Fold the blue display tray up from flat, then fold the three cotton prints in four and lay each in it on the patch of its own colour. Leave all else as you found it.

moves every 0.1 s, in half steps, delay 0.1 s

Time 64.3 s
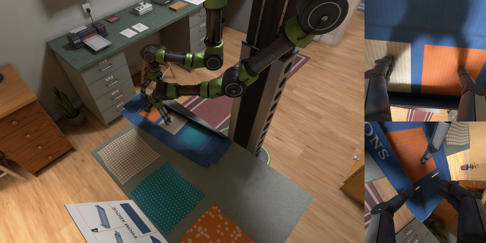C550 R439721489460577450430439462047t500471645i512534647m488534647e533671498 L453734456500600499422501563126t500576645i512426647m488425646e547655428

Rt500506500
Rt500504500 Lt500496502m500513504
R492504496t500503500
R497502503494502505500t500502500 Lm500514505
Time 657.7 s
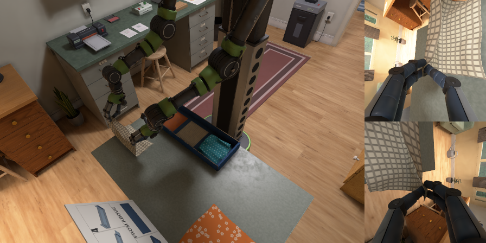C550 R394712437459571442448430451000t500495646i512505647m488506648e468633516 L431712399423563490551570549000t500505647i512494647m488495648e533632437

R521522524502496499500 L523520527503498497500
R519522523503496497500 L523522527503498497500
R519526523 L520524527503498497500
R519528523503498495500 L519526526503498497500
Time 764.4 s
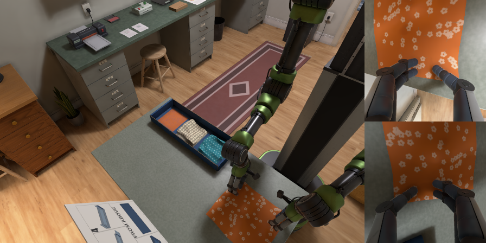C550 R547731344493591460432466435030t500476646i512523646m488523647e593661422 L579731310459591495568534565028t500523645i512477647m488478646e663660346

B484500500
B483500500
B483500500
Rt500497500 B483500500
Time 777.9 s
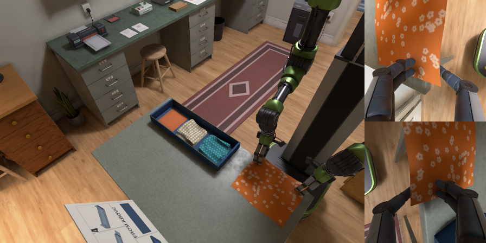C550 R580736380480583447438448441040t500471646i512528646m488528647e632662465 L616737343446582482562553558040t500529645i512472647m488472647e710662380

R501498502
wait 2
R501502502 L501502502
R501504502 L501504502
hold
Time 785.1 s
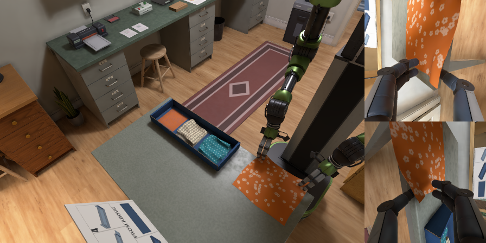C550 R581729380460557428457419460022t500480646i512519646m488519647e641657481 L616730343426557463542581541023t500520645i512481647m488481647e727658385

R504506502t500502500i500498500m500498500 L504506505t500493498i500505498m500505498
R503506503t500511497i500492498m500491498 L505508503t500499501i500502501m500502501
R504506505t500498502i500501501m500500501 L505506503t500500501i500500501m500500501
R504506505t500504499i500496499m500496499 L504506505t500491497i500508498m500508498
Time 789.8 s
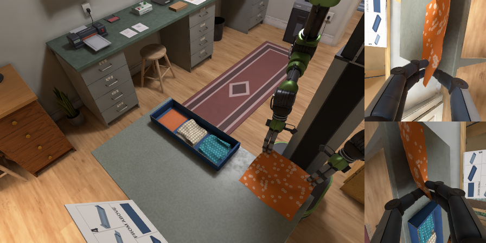C550 R582708376459557429457419459000t500494643i512507645m488507645e640657483 L617709339426557464543581541000t500512645i512498646m488499646e729657388

R501422470 L501424470
R504422471498500501500 L503424469498500501500
R504422471 L503424469i500504498m500506497
R503422469497500503500 L504424468497500503500
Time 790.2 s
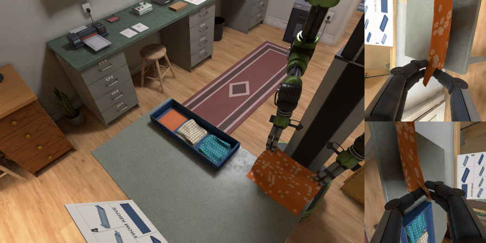C550 R582696371459557429458419460000t500494643i512507645m488507645e636658480 L617697334426557464543581541000t500512645i512498646m488499646e726658390

R504424468 L503424469
R504424468497500503500 L504424468497500503500
R504424468497500503500 L504424468497500503500
R503426469497500503500 L504428471
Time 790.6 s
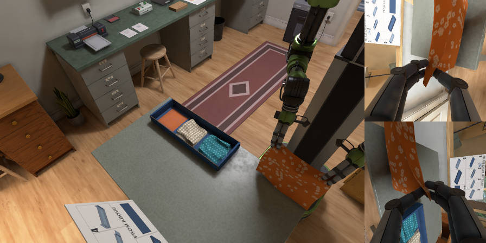C550 R583682366458555428459418461000t500494643i512507645m488507645e633660475 L618684328425555463542582539000t500512645i512498646m488499646e721659389

R503446479 L503448479
hold
L502488496
hold
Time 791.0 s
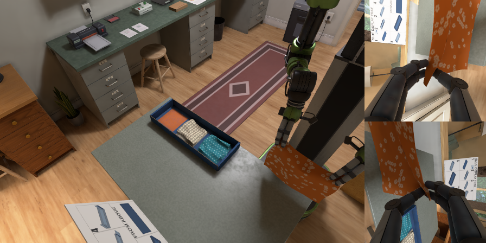C550 R583676363458555428459417461000t500494643i512507645m488507645e630661471 L618677326425555463541582539000t500512645i512498646m488499646e718660388

hold
hold
hold
hold
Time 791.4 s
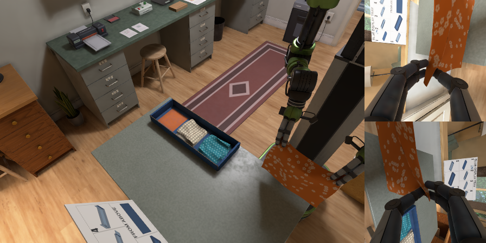C550 R583676363458555427459417461000t500494643i512507645m488507645e630661471 L618677325425555463541582539000t500512645i512498646m488499646e718660388

hold
hold
hold
hold
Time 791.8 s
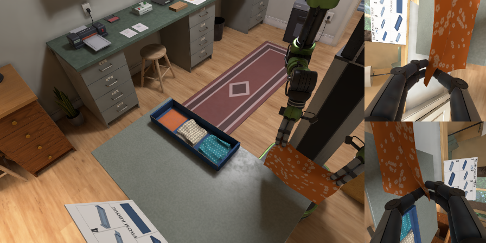C550 R583676363458555427459417461000t500494643i512507645m488507645e630661471 L618677325425555463541582539000t500512645i512498646m488499646e718660388

hold
hold
hold
hold
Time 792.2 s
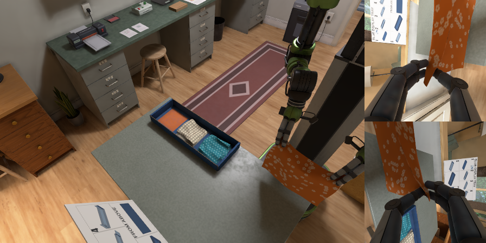C550 R583676363458555427459417461000t500494643i512507645m488507645e630661471 L618677325425555463541582539000t500512645i512498646m488499646e718660388

hold
hold
hold
hold
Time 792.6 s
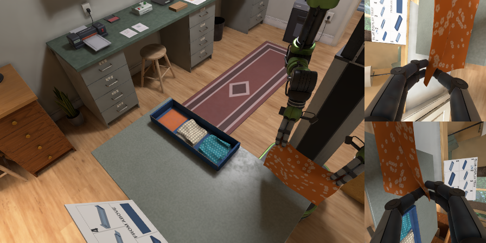C550 R583676363458555427459417461000t500494643i512507645m488507645e630661471 L618677325425555463541582539000t500512645i512498646m488499646e718660388

hold
hold
hold
hold
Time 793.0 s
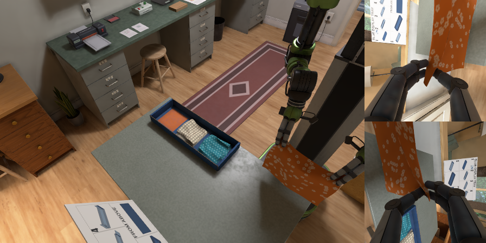C550 R583676363458555427459417461000t500494643i512507645m488507645e630661471 L618677325425555463541582539000t500512645i512498646m488499646e718660388

hold
hold
hold
hold
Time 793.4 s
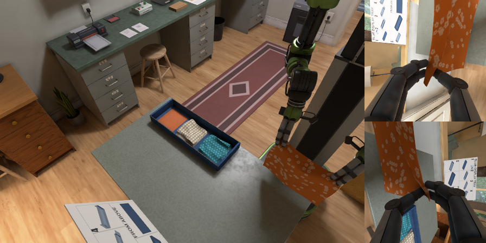C550 R583676363458555427459417461000t500494643i512507645m488507645e630661471 L618677325425555463541582539000t500512645i512498646m488499646e718660388

hold
hold
hold
hold
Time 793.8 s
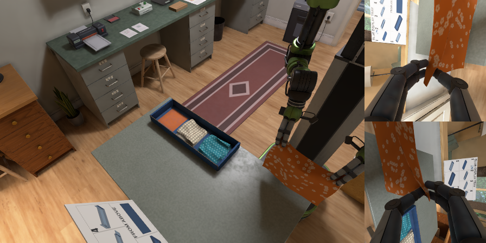C550 R583676363458555427459417461000t500494643i512507645m488507645e630661471 L618677325425555463541582539000t500512645i512498646m488499646e718660388

hold
hold
hold
hold
hold
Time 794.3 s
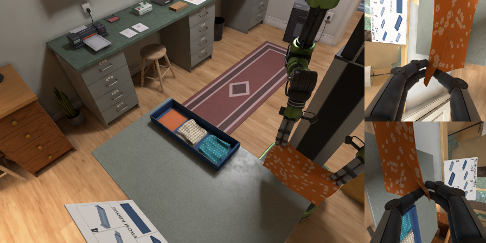C550 R583676363458555427459417461000t500494643i512507645m488507645e630661471 L618677325425555463541582539000t500512645i512498646m488499646e718660388

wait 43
R500502500 L500502500
R496516495 L496516495498500501500
R491532489498498501500 L491532489
R482542481 L483542483
R476540475 L478540477
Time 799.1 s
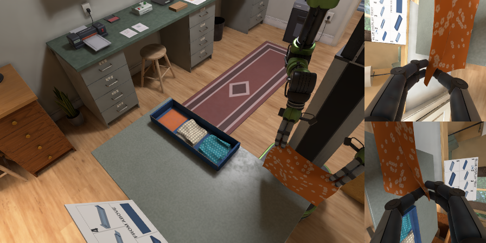C550 R582679362458554427460417461000t500494643i512507645m488507645e630661471 L617680324425554462541583538000t500512645i512498646m488499646e718660388

R470536471 L470536471
R464530467 L466530466
R462526464 L462526464
R460524463502500499500 L462524464
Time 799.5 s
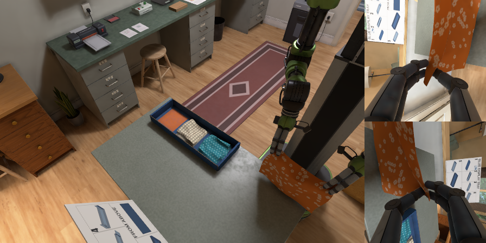C550 R576685356459554427460417462000t500494643i512507645m488507645e629662465 L611687319425554462541583538000t500512645i512498646m488499646e713661385

R460524463 L462524464
R460522463 L463524463502500499500
R463524463502500499500 L462522461
R462522464 L463522463
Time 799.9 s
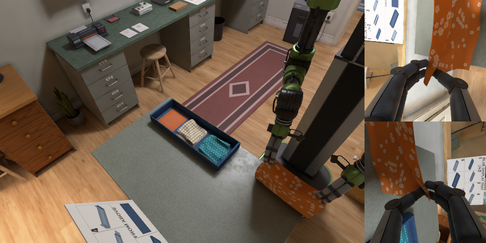C550 R570689350459555427460417461000t500494643i512507645m488507645e625662458 L606690314425555463541583539000t500512645i512498646m488499646e706662380

R463524466502500499500 L462524464502500499500
R463526466502500499500 L462526464
R463526466502500499500 L463528466502500496500
R462526464 L463528466
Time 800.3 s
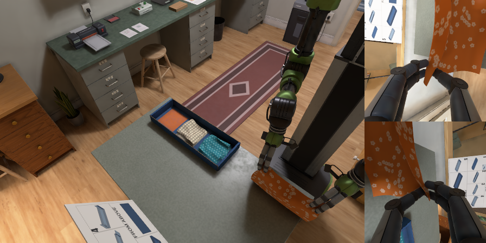C550 R564693345459556427459418460000t500494643i512507645m488507645e621662451 L599694308425555463541582539000t500512645i512498646m488499646e699662374

R464530467502500499500 L466530466
R467532468 L466532466
R468536469 L468536469
R471536472 L470534471
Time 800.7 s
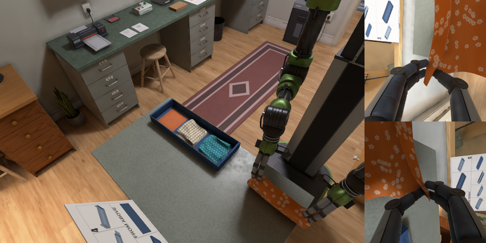C550 R558698339460556428458419460000t500494643i512507645m488507645e618662445 L593700302426557463543581540000t500512645i512498646m488499646e693662369

R478524480 L479524481
hold
L497504497
R501500502
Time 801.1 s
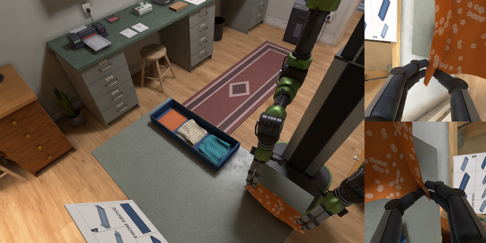C550 R554702336460556428458419460000t500494643i512507645m488507645e616661442 L590704299426557463543581540000t500512645i512498646m488499646e690662367

hold
L501498502
hold
hold
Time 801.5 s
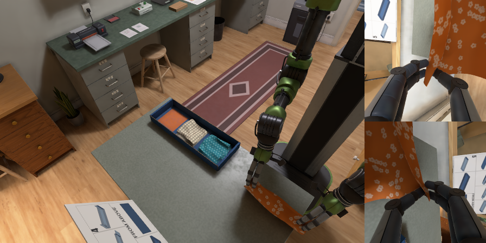C550 R555702336460556428458419460000t500494643i512507645m488507645e616661442 L590704298426557463543581540000t500512645i512498646m488499646e690662367

hold
R495510497502502499500 L495510497
R489522491 L489522491503498500500
R484532487 L484532487
R483538486 L483536486
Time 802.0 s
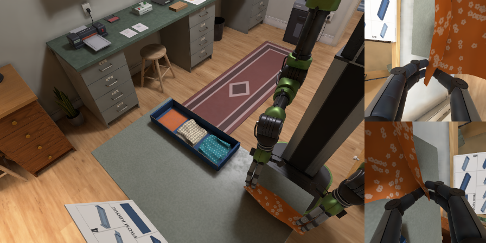C550 R554704335460557429457419459000t500494643i512507645m488507645e614661440 L589706298426557463542581540000t500512645i512498646m488499646e689661366

R484538487 L486538486
R489540491 L489538491
R500534500500502500500 L499534498
R511528509 L509528508500502500500
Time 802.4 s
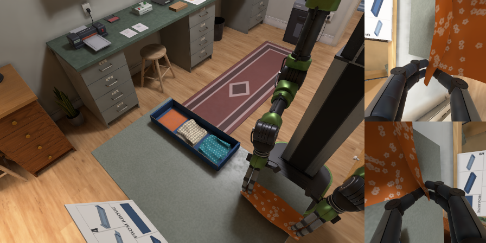C550 R551711332460557429457419459000t500494643i512507645m488507645e613660438 L586712295426557464542581541000t500512645i512498646m488499646e686661364

R521524522 L517522517
R528520526500502500500 L525520523
R532518531 L528518526500502500500
R532518531 L530518529
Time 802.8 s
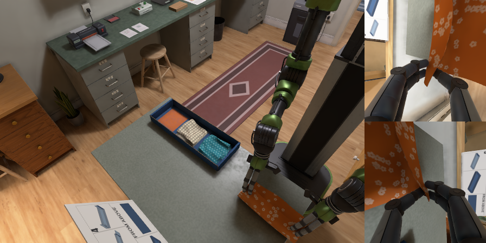C550 R554715335459557429457419460000t500494643i512507645m488507645e615661442 L589716298426557464543581541000t500512645i512498646m488499646e689662366

R530520529500502500500 L529518528500502500500
R529522528 L529520528
R529524528 L528522526500502500500
R529526528500502500500 L528524526
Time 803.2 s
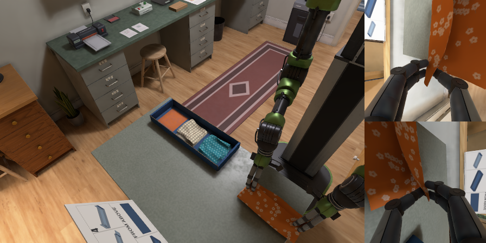C550 R559719340458558430456419460000t500494643i512507645m488507645e619662446 L594720302426557465543581541000t500512645i512498646m488499646e694662370

R528528526 L524526525500502500500
R528530526 L524526525
R525532526 L522528523500502500500
R524530525500502500500 L522526520
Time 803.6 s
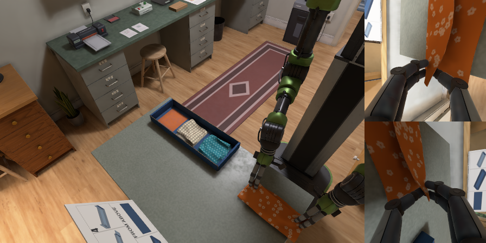C550 R563724344458557430456419460000t500494643i512507645m488507645e621662451 L597724306426557466544581540000t500512645i512498646m488499646e697662372

R517522517 L516520515
hold
hold
hold
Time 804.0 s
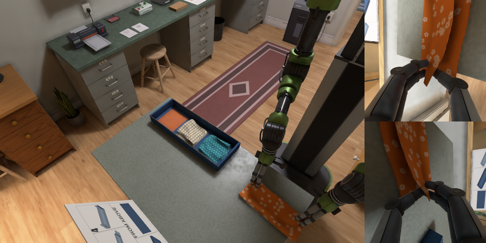C550 R565726346457558430456419461000t500494643i512507645m488507645e622662452 L599727308425557466544581540000t500512645i512498646m488499646e698662374

L501500502
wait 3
R501496502
hold
hold
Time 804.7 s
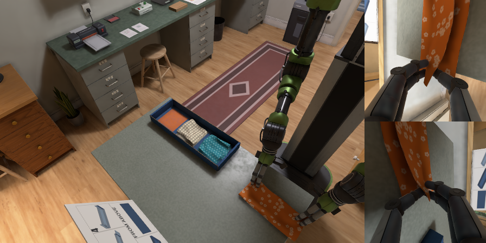C550 R565726346457558430456419461000t500494643i512507645m488507645e622662452 L599727308425557466544581540000t500512645i512498646m488499646e698662374

hold
R505504506502500496500 L505504503502502496500
R508510509506500492500 L509508508504502492500
R512516511508500488500 L511512509508502488500
R512516511510500487500 L511510509511502488500
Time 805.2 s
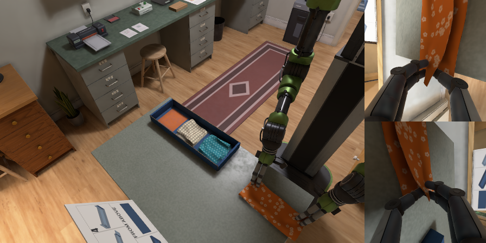C550 R566728347459561432453422459000t500494643i512507645m488507645e622662452 L600728309427560468547578541000t500512645i512498646m488499646e698662373

R509512508508500491500 L508508506508502491500
hold
R503502503503500497500
L503500503502500499500
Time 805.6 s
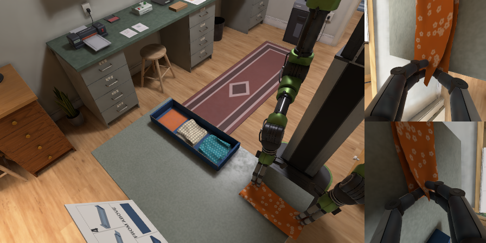C550 R567729348462564434450425456000t500494643i512507645m488507645e622662451 L601729309429564470550575543000t500512645i512498646m488499646e697662372

hold
hold
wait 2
Lm500505498
Rt500499500i500501500m500501500 Lt500497499i500499500m500500499
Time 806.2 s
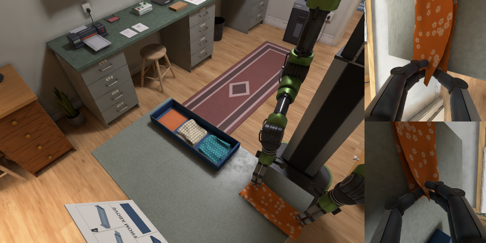C550 R568729348462565434449426456000t500493643i512508645m488507645e621662451 L601729309430565471551574544000t500512645i512498646m488499646e697662372

Rt500492502i500507501m500507501 Lt500503500i500490501m500490500
Rt500487502i500511501m500511501 Lt500508501i500484501m500483500
R501498502t500488502i500510501m500510501 Li500485501m500483501
Ri500506501
Lm500495500
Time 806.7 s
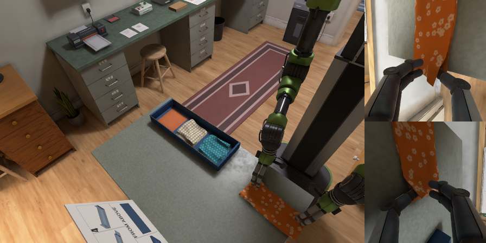C550 R568729348462565434449426456019t500482645i512517646m488517646e621662451 L601729309430565471551574544018t500519646i512484647m488484647e697662372

hold
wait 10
R506498508 L506498508
R512498514 L512498514
R518500519 L518498519
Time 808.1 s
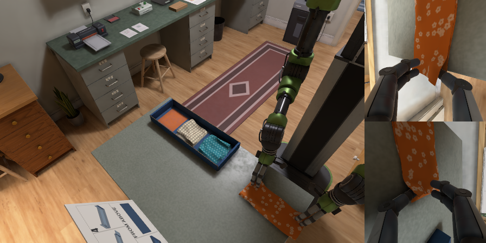C550 R568729349462565434449426456022t500480645i512518647m488519646e622662452 L602729310430565471551574544022t500520646i512481647m488481646e697662373

R521498522 L521498522
R525498523 L524498522
R526496525 L526496525
R529492528 L529492528
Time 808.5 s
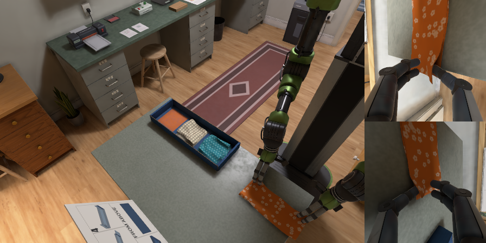C550 R571729352462565434449426456022t500480645i512518647m488519646e624662456 L605729313430565471551574544022t500520646i512481647m488481646e701662376

R529486531 L532488528498502501500
R524476537504494505500 L534486521494512500500
R516464544506488510500 L537486510490522498500
R512456548510482515500 L539488503487530498500
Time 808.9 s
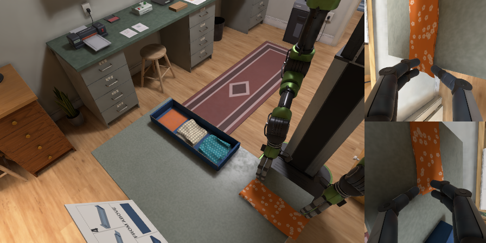C550 R575727357462565434451426455022t500480645i512518647m488519646e627662462 L610728317429564472552575541022t500520646i512481647m488481646e706662380

R507452549511480517500 L541488499486534496500
R507452549513480515500 L543488498485536497500
R504452551513480515500 L540488495485536497500
R491454555508478512500 L539490493485536497500
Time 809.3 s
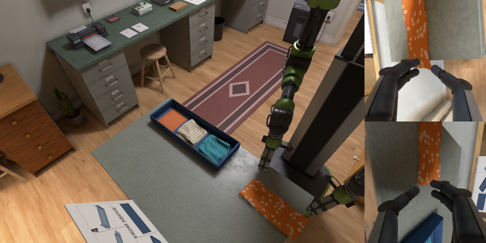C550 R577720364464566434463425445022t500480645i512518647m488519646e631661468 L616726316425564481559577525022t500520646i512481647m488481646e708662383

R475456558504476507500 L534490487487536498500
R462458561503476503500 L525494476490538501500
R458460562501476502500 L514498464495538504500
R457460560500476500500 L508500454498538507500
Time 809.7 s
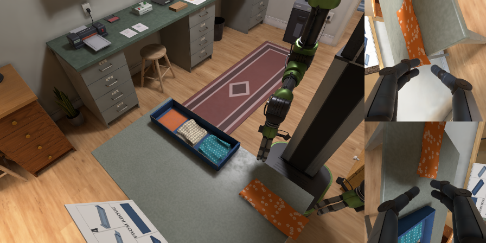C550 R573713373470567432473426439022t500480645i512518647m488519646e636660471 L621725314423563492563578507022t500520646i512481647m488481646e706662383

R457460560500476500500 L507502449500538506500
R455460562500476500500 L506502448501538507500
R455460562500476500500 L504502449501538507500
R453466559500476500500 L504500449501538507500
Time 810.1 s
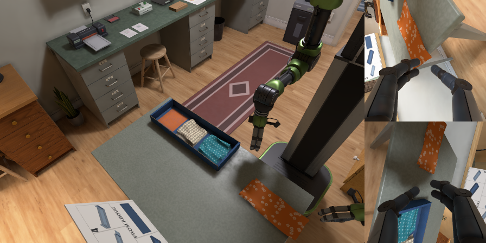C550 R566706383480567428481426436022t500480645i512518647m488519646e639660467 L622725307421560509560580494022t500520646i512481647m488481646e699662374

R450472553501474502500 L503502451500538506500
R446478548501472502500 L493504451500540506500
R443482544500472503500 L481508453501540507500
R441484542500472500500 L471512454502540506500
